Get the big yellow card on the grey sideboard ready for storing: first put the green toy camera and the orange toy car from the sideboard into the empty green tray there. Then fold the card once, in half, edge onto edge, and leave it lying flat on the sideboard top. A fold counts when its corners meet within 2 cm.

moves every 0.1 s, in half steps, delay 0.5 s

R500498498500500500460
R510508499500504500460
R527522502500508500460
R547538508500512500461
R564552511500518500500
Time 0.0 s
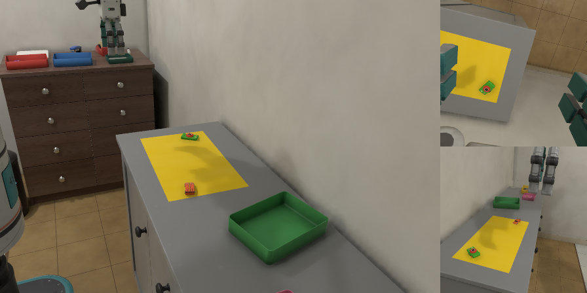C527 R417560542500600499460501592120e340448465

R572558510502522500500
R572558510502520500500
R570558511500520498500
R572560512500522498500
R572560512500520500500
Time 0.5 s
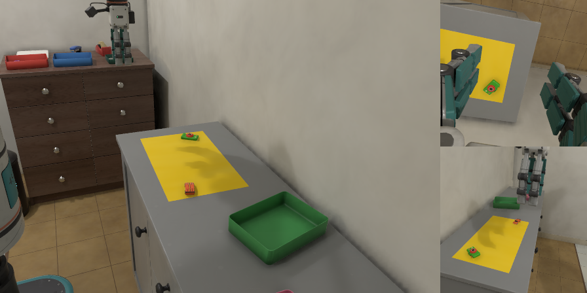C527 R425567543500600499467501594080e347449471

R572558512500520500500
R572558512502520498500
R572558512502520498500
R570556511500520498500
R566554511500520500500
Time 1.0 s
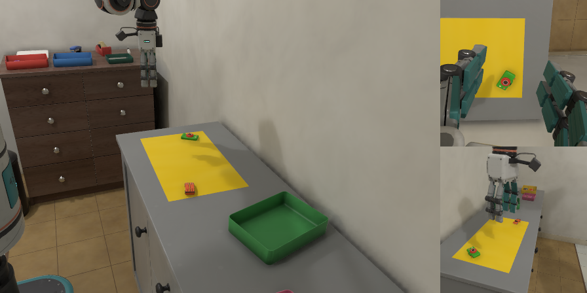C527 R446585547500600500487500599070e367457485

R558548510500518500500
R549540505502514498500
R537528503502510498500
R525518503500506500500
R512508502500504500500
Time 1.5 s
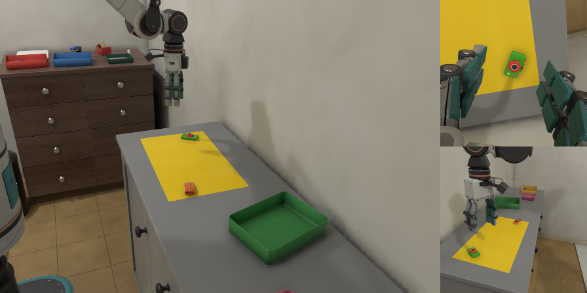C527 R466602551500600500507501600070e386471495

R504502499
hold
hold
hold
R500496498
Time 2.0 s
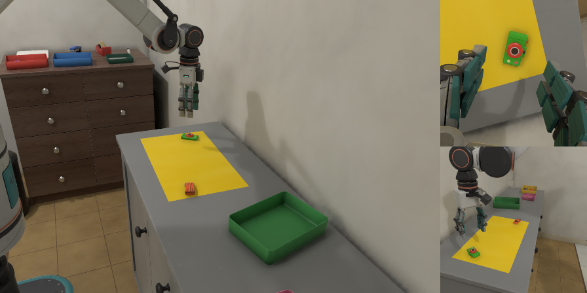C527 R477612553499600500517500598070e397482500

hold
R499492496
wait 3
R498520498
R496544499
R496560501
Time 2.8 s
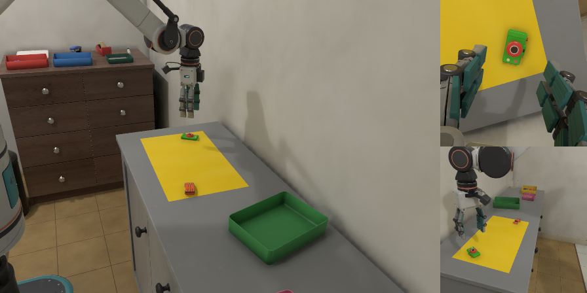C527 R478612553500600500518500598070e397483500

R496564501
R496560501
R498550498
R498536498
R498522498
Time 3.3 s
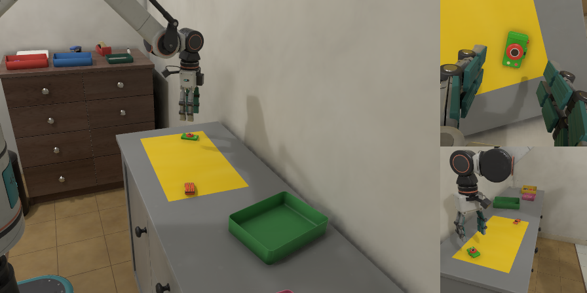C527 R477617553500600500518500598070e399485501

R498508498
R498500498
hold
hold
R500496498500500500460
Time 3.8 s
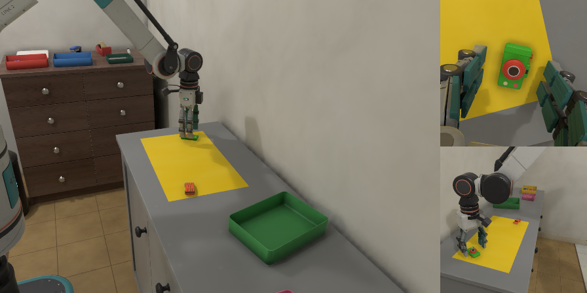C527 R477633554500600500518500598070e404495505

R500496498500500500460
R500496498500500500460
hold
R500498498502500500465
hold
R500500498500500500500
hold
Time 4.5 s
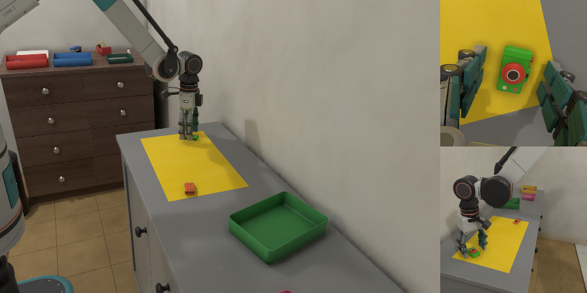C527 R477634554500600500518500598070e405496505

hold
hold
R500474498500500500540
R500446498500500500540
R502422500500500498540
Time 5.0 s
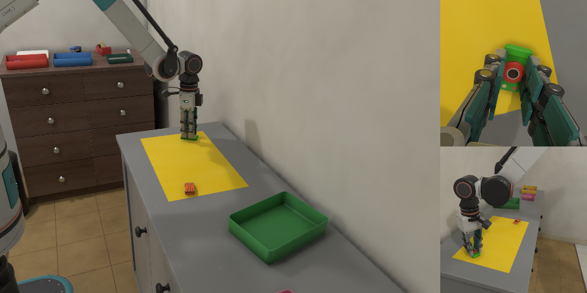C527 R477634554500600500518500598024e405496505

R513410504500498498540
R534418511500490500528
R555440519500482500500
R568466527502474500500
R573486528502468500500
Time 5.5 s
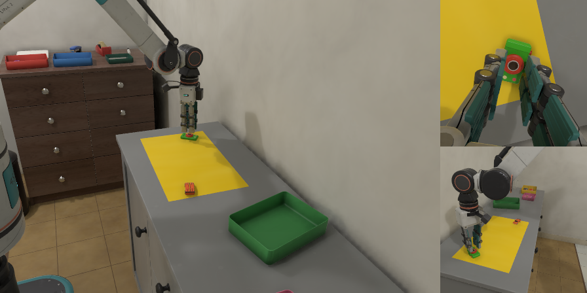C527 R477626554500600500518500598031e403492504

R572498526500468498500
R568504525500470498500
R558506522502472498500
R549504518502478498500
R534502511502484498500
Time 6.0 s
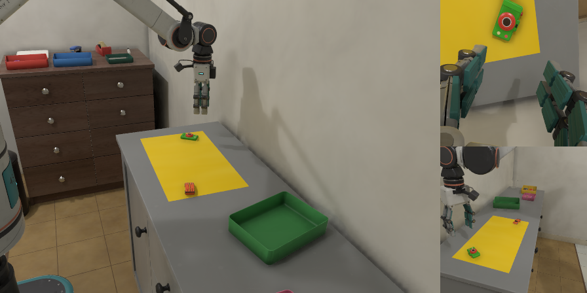C527 R490610560500600500502500600070e402489502

R521500507502488498500
R510498503
hold
hold
hold
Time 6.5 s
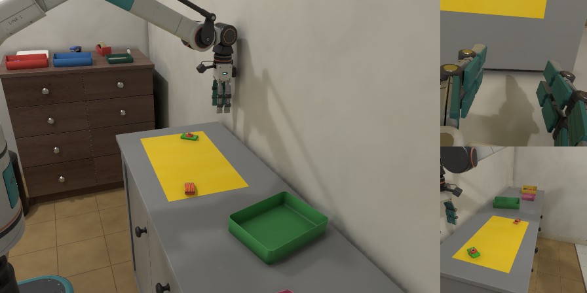C527 R506612566500600499477501597070e411504506

R480500489498510502500
R455502480498520502500
R433502471500530502500
R423504466500536502500
R422506464500536502500
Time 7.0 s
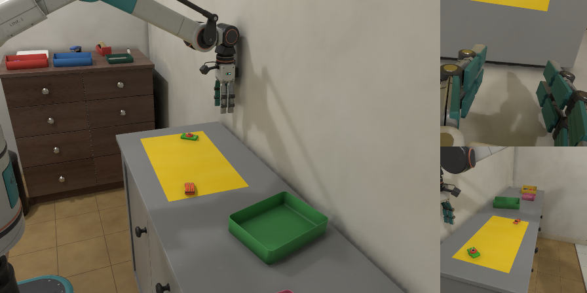C527 R508612567502600500473500596070e412507506

R425508466500534502500
R433506469500530502500
R444502473500526502500
R461502481498518502500
R474500487498512500500
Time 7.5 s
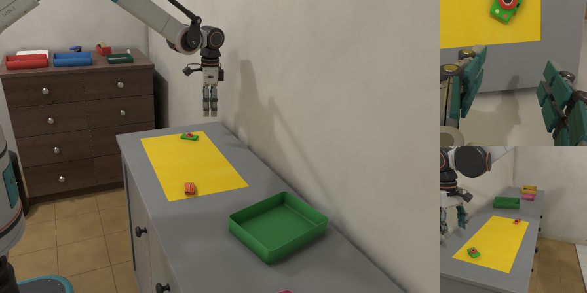C527 R493614561501600500497500600070e406495504

R487500492
hold
R500496498500500502500
hold
R498500498
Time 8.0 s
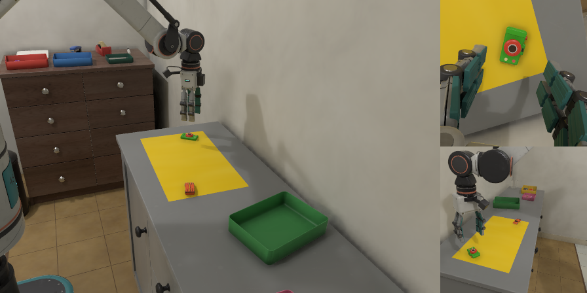C527 R478616554501600500521500598070e399485501

R498516498
R498534500
R498550500
R498556500
R496550501
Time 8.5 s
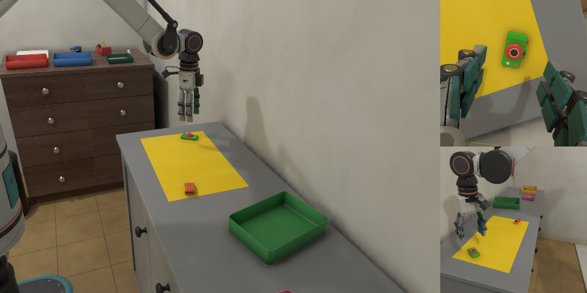C527 R477616554500600500523500597070e398485501

R496540501
R498528498
R500518498
R498508498
R498500498
